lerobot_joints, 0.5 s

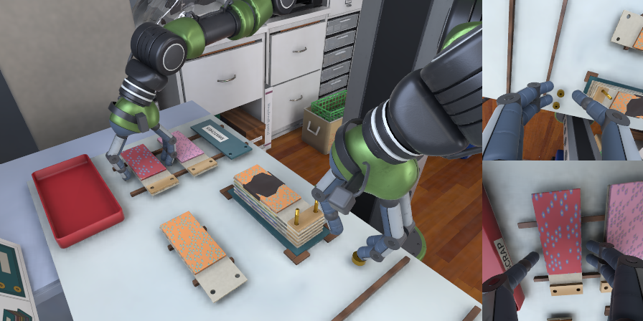R joints -15 12 78 -12 -51 -161, 594 -101 31, 0 0 -100, -100 0 0, 71, tips 0 -45 145, 12 44 147, -12 43 147. L joints 23 6 100 42 -110 90, 479 314 117, 0 0 -100, 18 -98 0, 28, tips 0 23 145, 12 -22 146, -12 -22 146. Torso joints 663. Base. Camera 749 465 446, -46 -66 -60, -81 59 -3
{"right_j1.pos": -15.1, "right_j2.pos": 11.8, "right_j3.pos": 77.7, "right_j4.pos": -12.3, "right_j5.pos": -50.8, "right_j6.pos": -160.7, "right_grip.pos": 57, "right_thumb_x.pos": 0.0, "right_thumb_y.pos": -45.0, "right_thumb_z.pos": 145.3, "right_index_x.pos": 11.5, "right_index_y.pos": 43.7, "right_index_z.pos": 146.7, "right_middle_x.pos": -11.5, "right_middle_y.pos": 43.4, "right_middle_z.pos": 146.8, "left_j1.pos": 23.1, "left_j2.pos": 6.0, "left_j3.pos": 99.6, "left_j4.pos": 42.0, "left_j5.pos": -109.9, "left_j6.pos": 90.4, "left_grip.pos": 22, "left_thumb_x.pos": 0.0, "left_thumb_y.pos": 23.1, "left_thumb_z.pos": 145.2, "left_index_x.pos": 11.5, "left_index_y.pos": -21.9, "left_index_z.pos": 146.2, "left_middle_x.pos": -11.5, "left_middle_y.pos": -22.1, "left_middle_z.pos": 146.4, "t1.pos": 662.6, "forward.pos": 0.0, "left.pos": 0.0, "turn_left.pos": 0.0}

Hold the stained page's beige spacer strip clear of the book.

{"right_j1.pos": -15.2, "right_j2.pos": 11.3, "right_j3.pos": 85.5, "right_j4.pos": -11.3, "right_j5.pos": -57.9, "right_j6.pos": -162.4, "right_grip.pos": 57, "right_thumb_x.pos": 0.0, "right_thumb_y.pos": -45.2, "right_thumb_z.pos": 145.3, "right_index_x.pos": 11.5, "right_index_y.pos": 44.1, "right_index_z.pos": 146.7, "right_middle_x.pos": -11.5, "right_middle_y.pos": 44.4, "right_middle_z.pos": 146.7, "left_j1.pos": 20.5, "left_j2.pos": 4.7, "left_j3.pos": 101.3, "left_j4.pos": 42.1, "left_j5.pos": -110.1, "left_j6.pos": 90.8, "left_grip.pos": 25, "left_thumb_x.pos": 0.0, "left_thumb_y.pos": 25.1, "left_thumb_z.pos": 145.2, "left_index_x.pos": 11.5, "left_index_y.pos": -23.8, "left_index_z.pos": 146.2, "left_middle_x.pos": -11.5, "left_middle_y.pos": -24.1, "left_middle_z.pos": 146.4, "t1.pos": 662.6, "forward.pos": 0.1, "left.pos": -0.1, "turn_left.pos": 0.0}
